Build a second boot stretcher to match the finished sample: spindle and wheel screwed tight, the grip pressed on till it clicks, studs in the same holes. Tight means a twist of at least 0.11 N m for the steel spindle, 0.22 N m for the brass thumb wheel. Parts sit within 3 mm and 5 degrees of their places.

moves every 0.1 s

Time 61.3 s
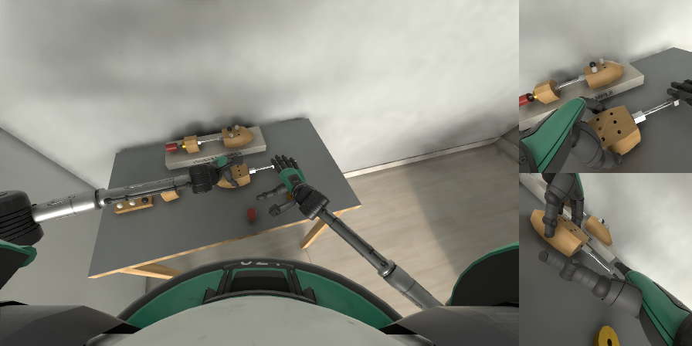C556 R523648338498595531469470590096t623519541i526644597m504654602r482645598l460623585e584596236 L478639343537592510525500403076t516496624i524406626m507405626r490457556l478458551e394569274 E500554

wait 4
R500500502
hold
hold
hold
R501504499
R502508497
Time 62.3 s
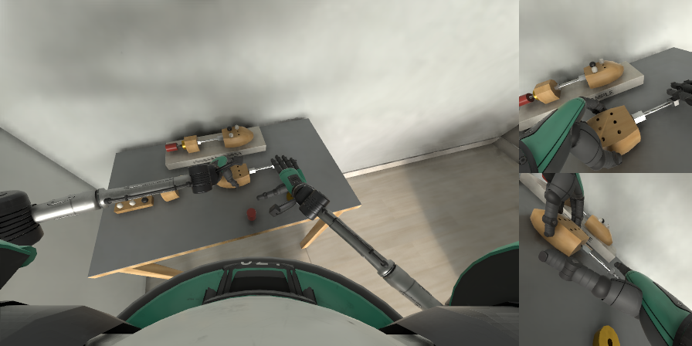C556 R523649338498595531468470590096t623519541i526644597m504654602r482645598l460623585e584597236 L478639343537592510525500403076t516497624i524406626m507405626r490457556l478458551e394569274 E500554

R503513497
R502514497
R502511498
R501507499i501497503
Ri502495506
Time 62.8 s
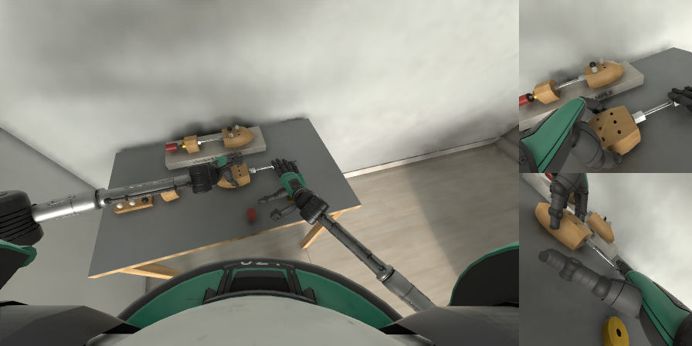C556 R524653337497595532469468590096t623519541i527649590m504654602r482645598l460623585e583597234 L478639343537592510525500403076t515496624i524406626m507405626r490457556l478458551e394569274 E500554

Ri502492510
Ri502488514
Ri502487514
Ri502487514 L500507499
R501506498i502487513 Lt502455491m498524497
R501508498i501488512
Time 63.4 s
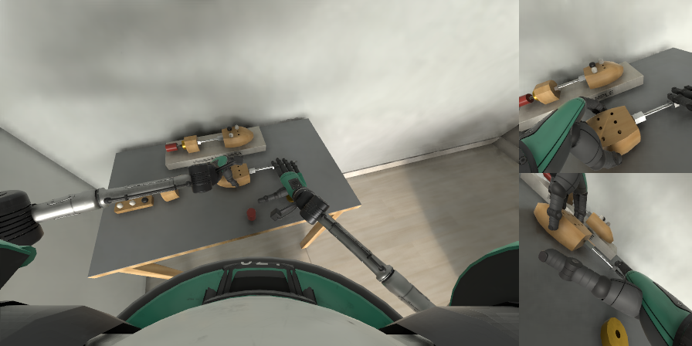C556 R524652337497594533469468589096t623519541i527645595m504654602r482645598l460623585e583597234 L479639343537592509525500403076t515497624i524406626m507405626r490457556l478458551e394569274 E500554

R498510505
R495512512
R493512517i500490511
R492512518
R492512518i501494508
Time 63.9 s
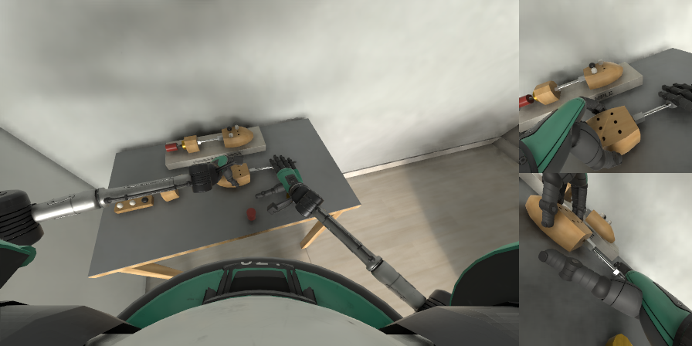C556 R521655344497594533469467589096t623519541i526642598m504654602r482645598l460623585e579599239 L479638343537592510524501403076t516496624i524406626m506405626r490457556l478458551e394569274 E500554

R492512517i502495506
R493512517i503498503e492501521 Lt503453490i498523499m500523497
R492511517i503499501
R494504513i504503496
R496495505i503505494
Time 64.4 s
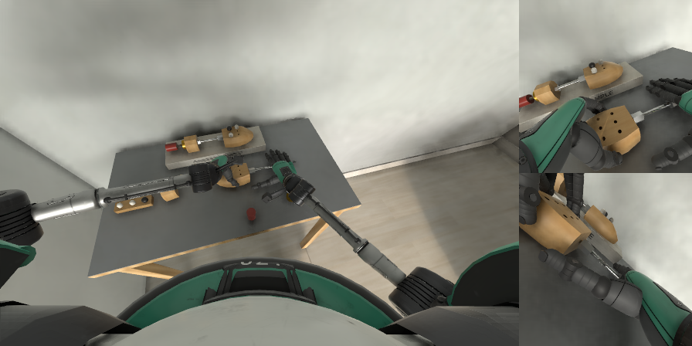C556 R518656353496595532469468590096t623519541i528642599m504654602r482645598l460623585e575599248 L478638343536593509524500403076t516496624i524406625m506405625r490457556l478458551e394568274 E500554

R503488488i501505493
R510483473i498505493
R515483465i497500499
R514487467i498497503
R509496479i499496505
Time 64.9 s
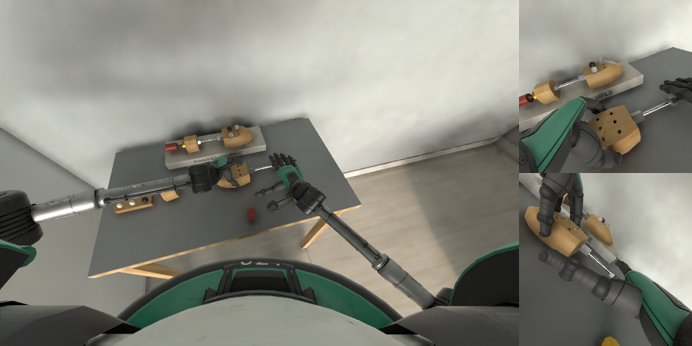C556 R521649341498595531469469590096t623519541i527647592m504654602r482645598l460623585e583597237 L478639343537592509524500403076t516496624i524406625m506405625r490457556l478458551e394569274 E500554

R504504491
R502512497
R501517498
R499516504i500498502
R495513512i500493509
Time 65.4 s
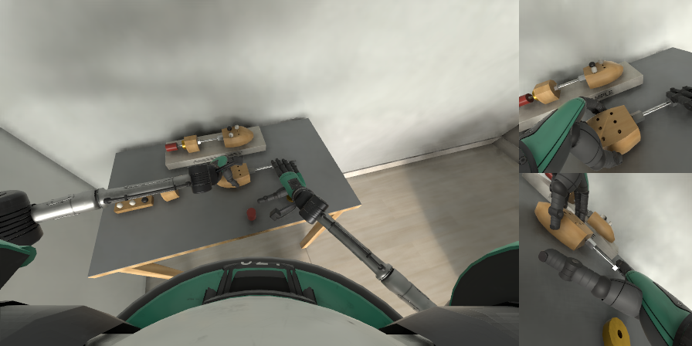C556 R523653338497595532469468590096t623519541i526649590m504654602r482645598l460623585e583597235 L479639343537592510524500403076t517496624i524406625m506405625r490457556l478458551e394569274 E500554

R493510518i502491512
R492510519i503491511
R492511519i504487514
R492512518i504488513
R492512518i504487512
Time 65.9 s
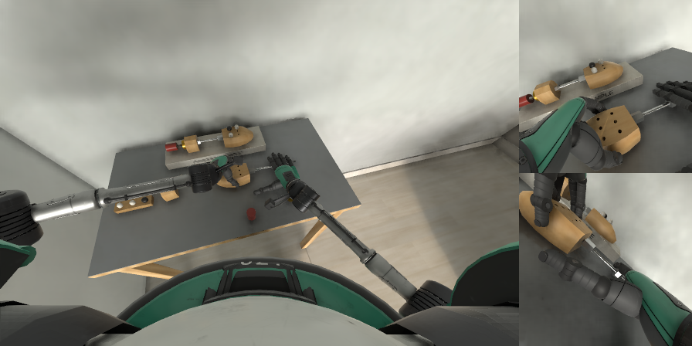C556 R519655348496594533469467589096t623519541i527641600m504654602r482645598l460623585e577599243 L478638343537593510524501403076t517496624i524406625m506405625r490457556l478458551e394569274 E500554

R492511517i503492507
R493504513i502498501e496498517
R495495505i500507493 Lt501453490i499524500
R503488489i498513486
R511483473i495512485
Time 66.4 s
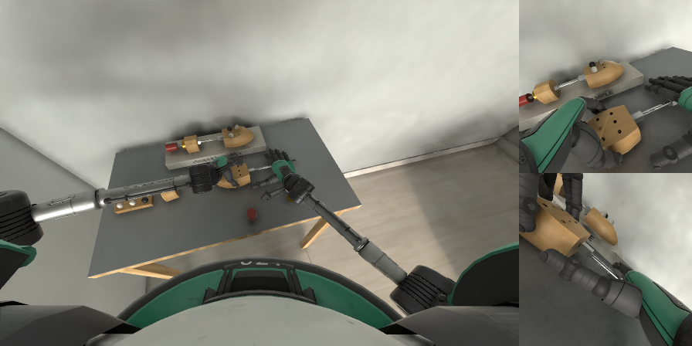C556 R518654350497595531469469590096t623519541i528643598m504654602r482645598l460623585e577598247 L479639342537592509524500403076t517497624i524406625m506405625r490457556l478458551e395569273 E500554

R515483465i497505494
R514487468i500498503
R509496479i501495506
R504505491i501496505
R501513497
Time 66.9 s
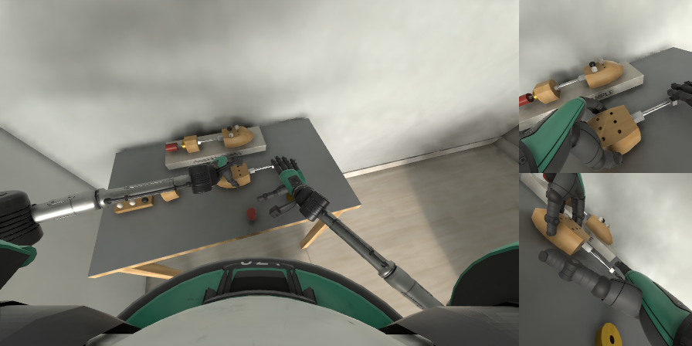C556 R523650337498595531469470590096t623519541i526644596m504654602r482645598l460623585e585596235 L478639343537592510525500403076t517496624i524406625m506405625r490457556l478458551e394569274 E500554

R501517498
R499515504i501497503
R495512512i501492510
R492511518i502488514
R492511519i503488513
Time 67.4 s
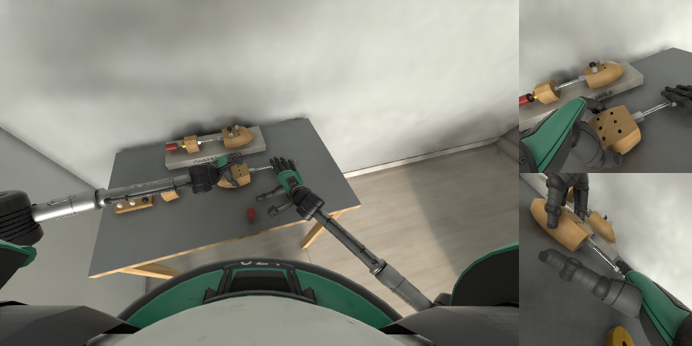C556 R521654342497594533469468589096t623519541i526646593m504654602r482645598l460623585e580598238 L478639343537592510525500403076t517496624i524406625m506405625r490457556l478458551e394569274 E500554

R492511519i504487514
R492511518i505488512
R492511518i505491509
R492511517i503497504
R493504513i501503498
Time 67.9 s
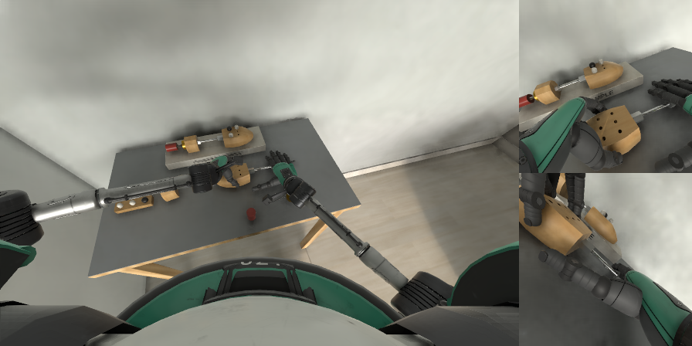C556 R518656351496594533470468590096t623519541i530637603m504654602r482645598l460623585e575599247 L478638343536593510525500403076t517496624i524406625m506405625r490457556l478458551e394569274 E500554

R495495505i498509490
R503488488i495506492e514497494
R510484473i493505493
R515484465i498505493
R514487468i502504495
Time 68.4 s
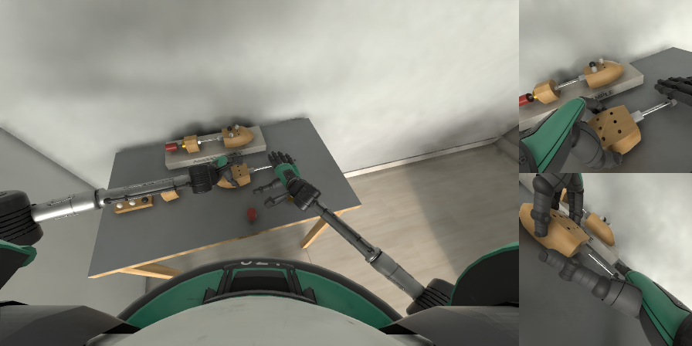C556 R520650343498595531469469590096t623519541i523645596m504654602r482645598l460623585e582597241 L478639343537592510525500403076t517496624i524406625m506405625r490457556l478458551e394569274 E500554

R509495479i504502497
R504503491i502499501
Ri501497503
Ri500497503
hold
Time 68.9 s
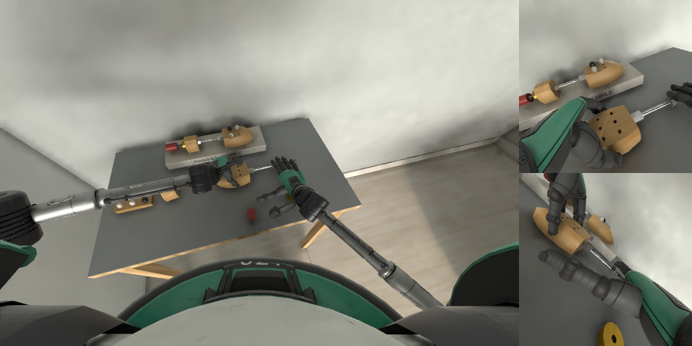C556 R523650337498595531469470590096t623519541i527644596m504654602r482645598l460623585e585596235 L479639343537592510525500403076t517496624i524406625m506405625r490457556l478458551e394569274 E500554

hold
R501509499
R501516498i500500501 Lt500453490
R498516504i500497504
R495513512
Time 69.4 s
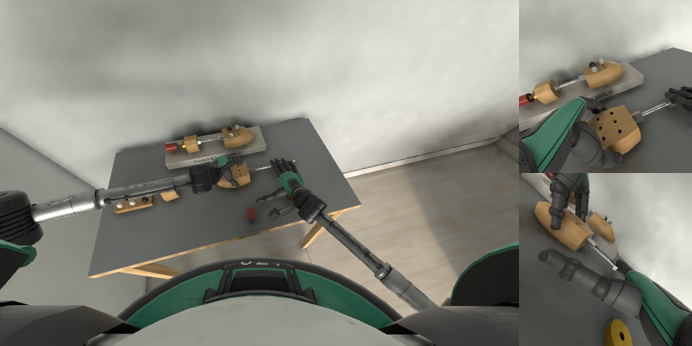C556 R522653339497594533469468590096t623519541i526648590m504654602r482645598l460623585e583597235 L478639343537592510525500403076t517496624i524406625m506405625r490457556l478458551e394569274 E500554

R493511518i501490512
R493511519i503489513
R492511519i504489512
R492511518i505489512
R492512517i505489511
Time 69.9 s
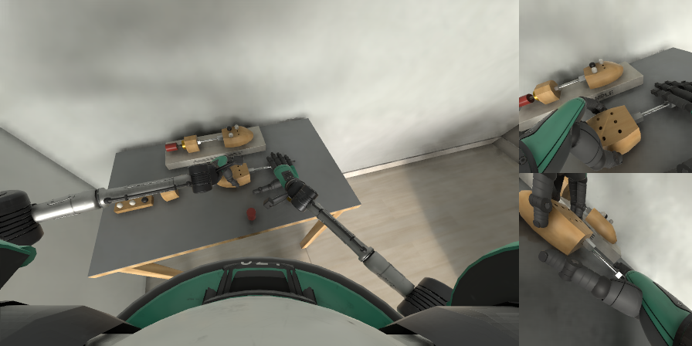C556 R519655348496594533469468590096t623519541i527641599m504654602r482645598l460623585e577599243 L478638343537593510525500403076t517496624i524406625m506405625r490457556l478458551e394569274 E500554

R492511517i504493507
R493504513i502498502
R495495505i499506494
R502488488i495511488
R510483473i492510488e523495480
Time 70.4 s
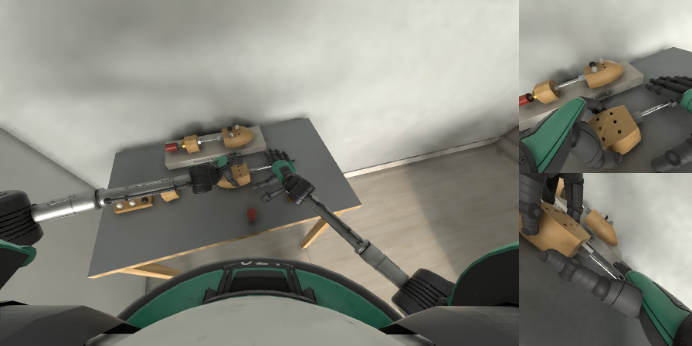C556 R518653348497595531469470590096t623519541i527645595m504654602r482645598l460623585e576599246 L479639342537592509525500403076t516496624i524406625m506405625r490457556l478458551e395569273 E500554

R515483465i497504494
R514487467i501499501
R509496479
R504505491i502501499
R502513497
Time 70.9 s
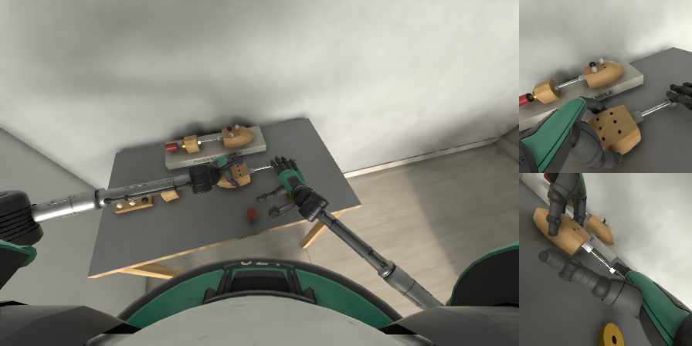C556 R522650337498595531469470590096t623519541i526645596m504654602r482645598l460623585e585596236 L479639343537592510525500403076t516496624i524406625m506405625r490457556l478458551e394569274 E500554

R501517498
R499515504i502502497
R495512512i503500500
R493510518i505498502
R492510520i505496505m500502497
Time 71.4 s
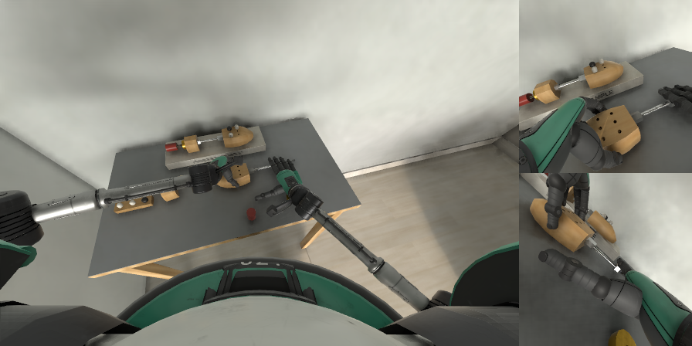C556 R521655342497594533469468590096t623519541i529650587m504654602r482645597l460624584e581598238 L478639343537592510525500403076t516496624i524406625m506405625r490457556l478458551e394569274 E500554

R492510520i504491511m500500499
R492509519i501488514m500499500l499498502
R492510518i498489513l500499501
R492509518i495492509
R494502514i493496506
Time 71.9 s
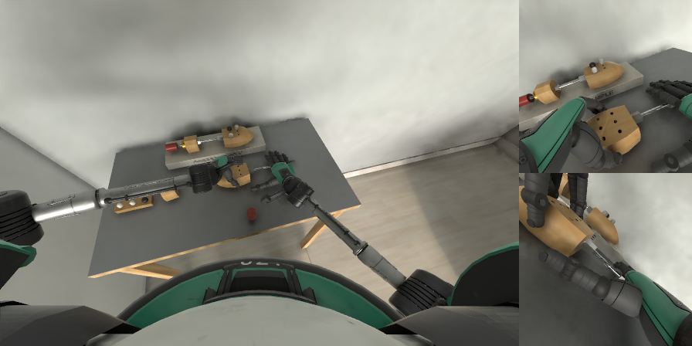C556 R517657352497594533469468590096t623519541i527640600m504653602r482645597l460622586e575599247 L478638343537593510525500403076t517496624i524406625m506405625r490457556l478458551e394569274 E500554

R497494507i493495506
R504487490i496497504
R511483474i500503497e523495481
R515484465i504507493
R514487468i505506494
